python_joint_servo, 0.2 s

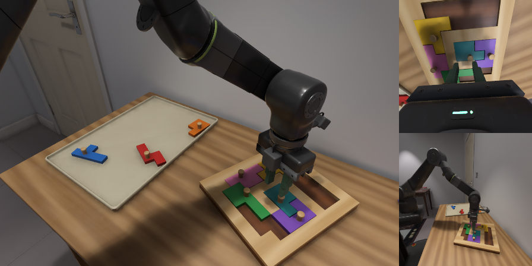R joints 30 61 63 0 54 1, 569 -372 78, 1 -1 -100, -52 -85 0, 32. Torso joints 478. Base. Camera 151 -397 513, 71 37 -60, 45 -89 -2
arm.servo_j([0.526, 1.072, 1.104, -0.005, 0.948, 0.026])
arm.gripper.move(0.032)
torso.move(0.478)
base.move(0.000, 0.000, 0.000)

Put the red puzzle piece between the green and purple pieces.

arm.servo_j([0.456, 1.026, 1.208, -0.006, 0.891, 0.070])
